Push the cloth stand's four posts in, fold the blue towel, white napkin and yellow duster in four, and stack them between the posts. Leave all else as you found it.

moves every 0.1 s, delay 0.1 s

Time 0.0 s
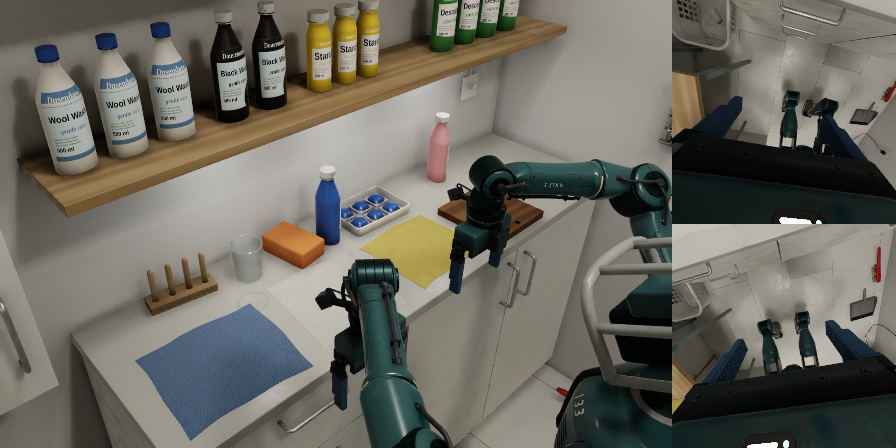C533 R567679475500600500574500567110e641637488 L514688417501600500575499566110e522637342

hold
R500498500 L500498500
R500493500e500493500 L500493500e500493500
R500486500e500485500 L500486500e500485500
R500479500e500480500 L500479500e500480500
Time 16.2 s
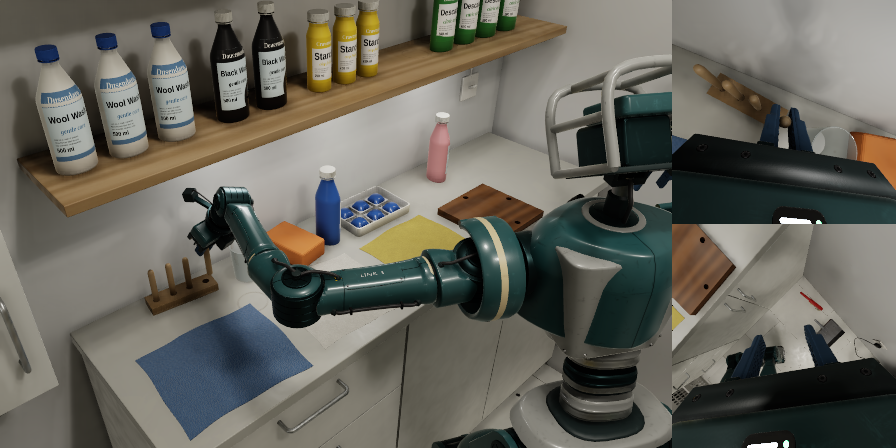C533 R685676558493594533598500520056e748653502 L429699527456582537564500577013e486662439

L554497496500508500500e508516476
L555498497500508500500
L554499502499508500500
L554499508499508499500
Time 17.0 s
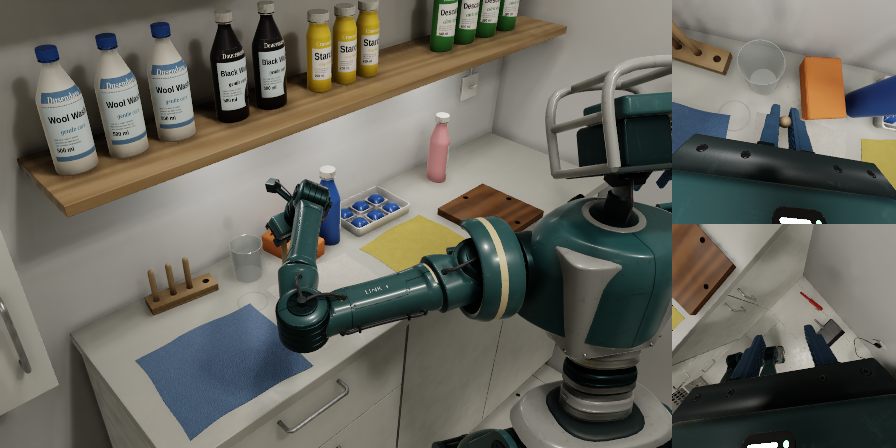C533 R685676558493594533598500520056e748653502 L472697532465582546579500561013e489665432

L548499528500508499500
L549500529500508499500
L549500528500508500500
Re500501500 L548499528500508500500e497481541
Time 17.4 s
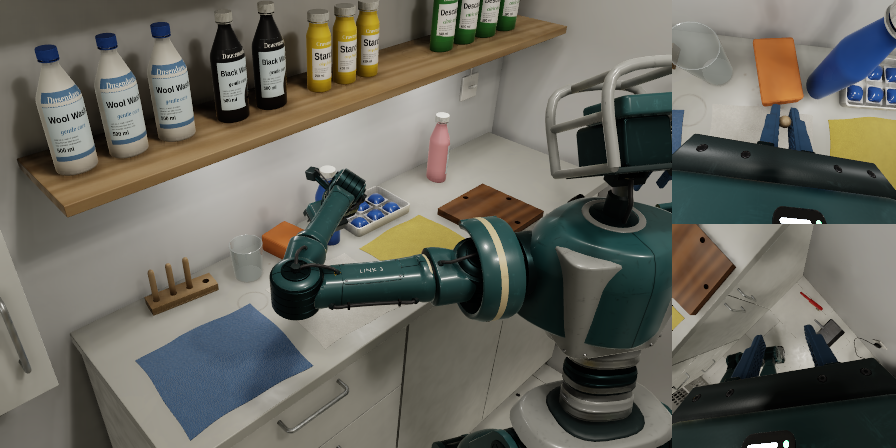C533 R685676558493594533598500520056e748653502 L494697545471582549586500551013e485659444

L548499528500508500500
L547498528500508500500
L549500528500508499500
L548499529500508499500
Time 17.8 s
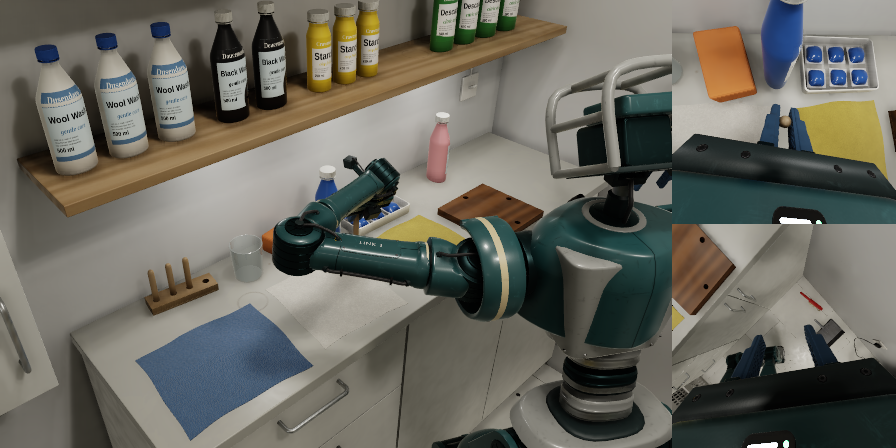C533 R685676558493594533598500520056e748653502 L518697559477582553592500539013e486649468

L548499528500508500500e514482547
L549498528500508500500
L548498528500508500500
L548499528500508500500
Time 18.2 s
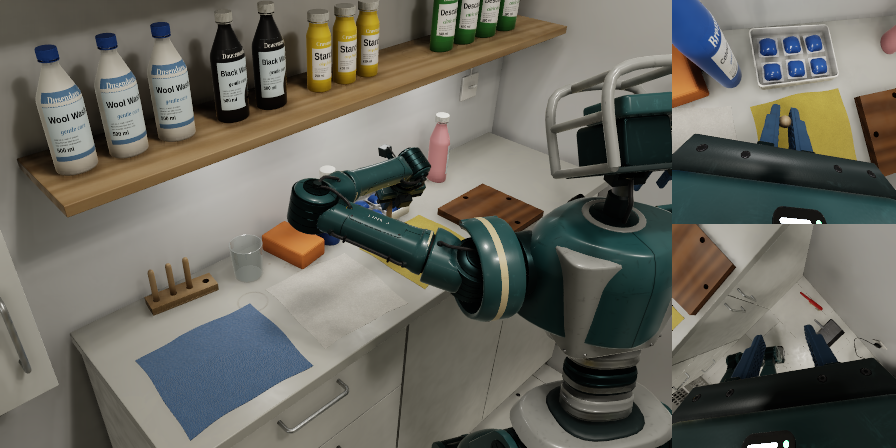C533 R685676558493594533598500520056e748653502 L539696571484582554596501528013e493642489

L548499528501508500500
L548499528501508500500e529492539
L549499528500508499500
L548499528500507499500
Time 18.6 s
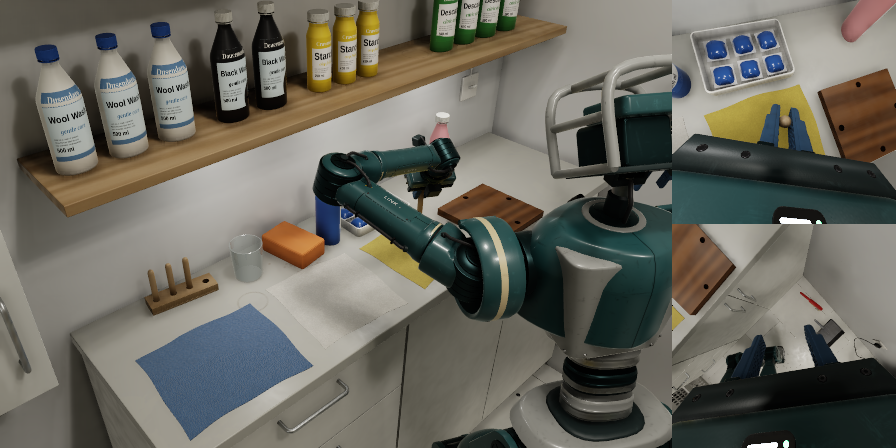C533 R685676558493594533598500520056e748653502 L558696582489582556598501518013e503640503

L548499528500508500500
L548500528501508500500
L548500528501508500500
L547501528500508500500
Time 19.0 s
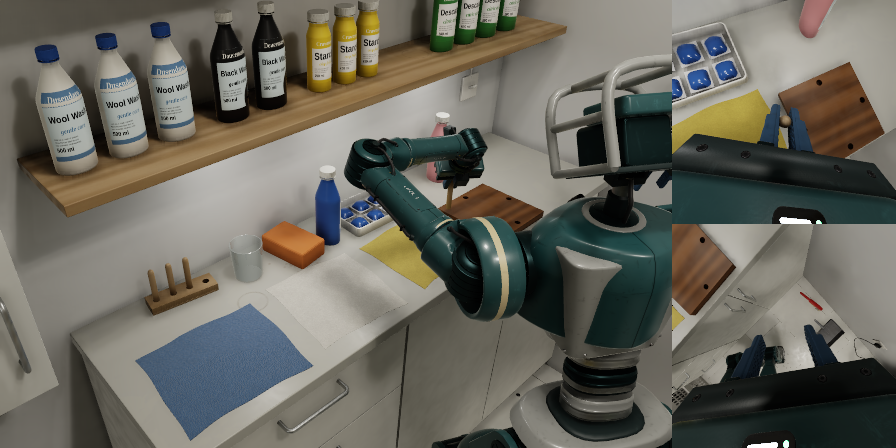C533 R685676558493594533598500520056e748653502 L582696595497582557600500506013e522640521

L548501528500508500500
L547501528501508500500
L547502528501508500500
L547502528501507500500
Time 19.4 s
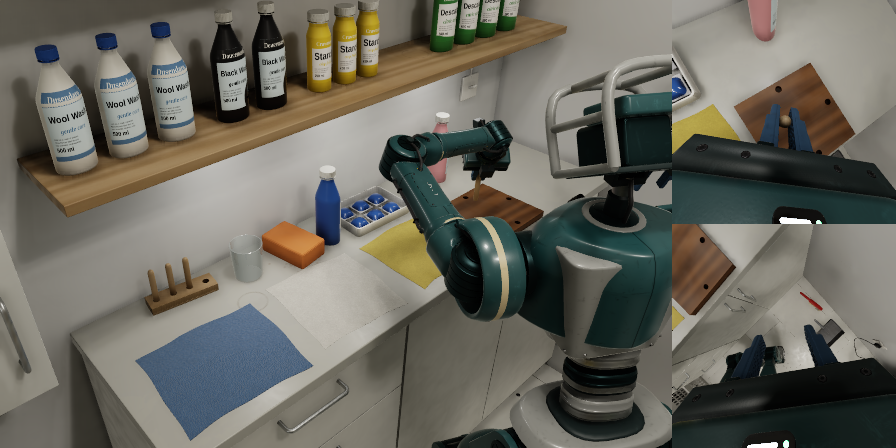C533 R685676558493594533598500520056e748653502 L600697606503582557600500495013e536642528

L547502528501507500500
L545503527501508500500
L537506522501507500500
L526509517501504500500
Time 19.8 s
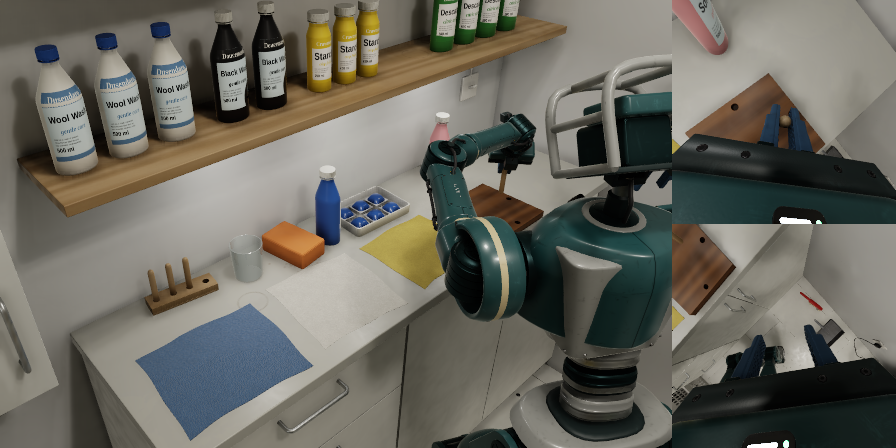C533 R685676558493594533598500520056e748653502 L621699617509582556599500484013e559648534

L513506510501502500500
hold
L498500501500500500500
hold
